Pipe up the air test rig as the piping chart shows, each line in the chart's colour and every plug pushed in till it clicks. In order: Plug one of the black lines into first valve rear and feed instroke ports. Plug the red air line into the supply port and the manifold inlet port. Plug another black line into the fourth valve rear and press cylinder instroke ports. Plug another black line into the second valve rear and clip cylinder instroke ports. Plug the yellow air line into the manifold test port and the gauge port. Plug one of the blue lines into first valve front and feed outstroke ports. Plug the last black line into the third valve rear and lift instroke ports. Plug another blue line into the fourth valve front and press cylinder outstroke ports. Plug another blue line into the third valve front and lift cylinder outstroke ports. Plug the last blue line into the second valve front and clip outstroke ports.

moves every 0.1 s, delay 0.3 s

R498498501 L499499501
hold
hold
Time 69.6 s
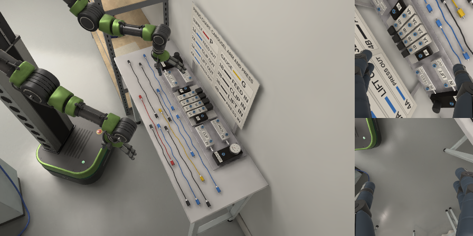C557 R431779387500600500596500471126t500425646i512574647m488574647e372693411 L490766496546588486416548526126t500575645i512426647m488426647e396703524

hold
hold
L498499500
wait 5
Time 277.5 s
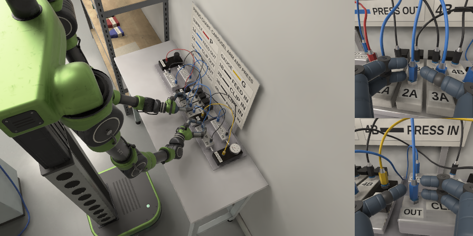C557 R533808441587507549550490414023t500479630i512519631m488519631e453738357 L513808484583509555554511416020t500519629i512481630m488481631e401739448

hold
R499499499 L500499499t500504503
R497496498 L500494499
R494492496 L500488499
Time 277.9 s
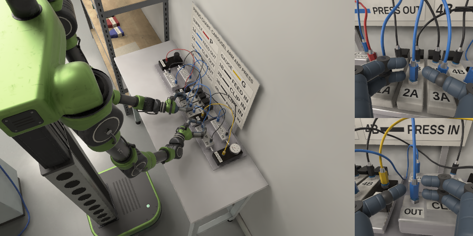C557 R533808441587507549550490414021t500480630i512519630m488519630e453738357 L513808484583509554553510416022t500520629i512481630m488481630e401739448

R487487492 L498479499501500499500t500503502
R478483487500500501500 L494471498501500498500
R469481482499499502500 L483469499502502495500t500501501
R463479477498498504500 L468471501504505492500t500498499
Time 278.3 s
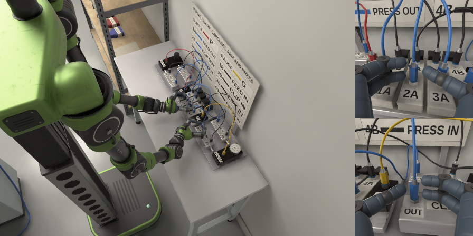C557 R532807441587507549550490414021t500481630i512519630m488519630e450739354 L513807484583509554553511416023t500522630i512481630m488481630e398740447

R460479473497498506500 L453476507506508488500t500496498
R461479471496498507500 L441482514507509487500
R464480471496498506500 L433487522507509488500
R469482472497498506500 L430490528505508492500
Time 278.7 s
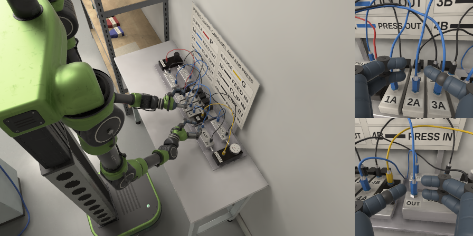C557 R523802435586510550551490415021t500481630i512519630m488519630e438739340 L508797484586503552551510415024t500523631i512481630m488481630e388739443

R473483473497498505500 L430491532503507497500
R475484473497499505500 L431492534500506503500
R476484474497499504500 L432492535497506509500
R476485474497499505500 L434492535494506516500
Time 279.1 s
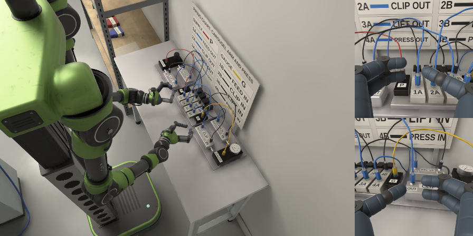C557 R511796426584519551554490416021t500481630i512519630m488519630e426736327 L487792491590490543544510411021t500520630i512481630m488481630e387738435

R477486477498498504500 L439492530491505521500
R479487480498498504500 L446492524489505524500
R482490484498499504500 L458493517489504523500
R486492489 L470495511491503520500
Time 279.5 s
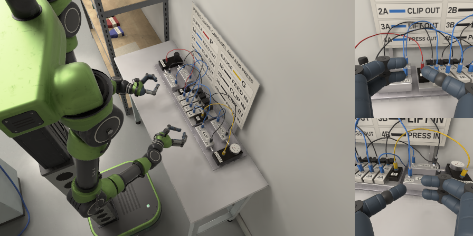C557 R504791418582526552556491417021t500481630i512519630m488519630e417731318 L466789502593500536535512407021t500520630i512481630m488481630e393738429

R491496493499500502500 L482497506494502514500
hold
hold
L499499500499500501500
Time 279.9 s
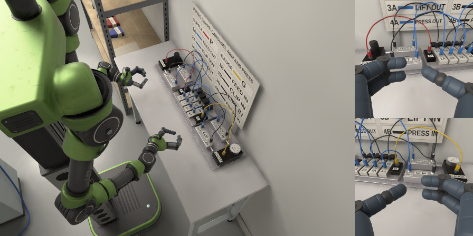C557 R498788413580530552557491418021t500481630i512519630m488519630e413728313 L453788507592526530528509405021t500520630i512481630m488481630e396738428

hold
hold
hold
hold
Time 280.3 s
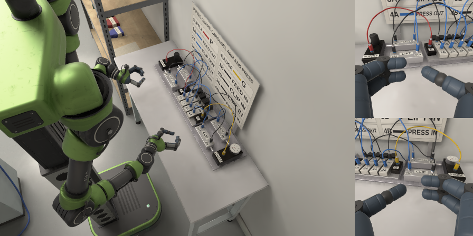C557 R497788412580531552557491418021t500481630i512519630m488519630e413728312 L452788507591531529527508404021t500520630i512481630m488481630e396738428

hold
L500500500
R500501500 L501500501
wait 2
R500500500 L500500500
hold
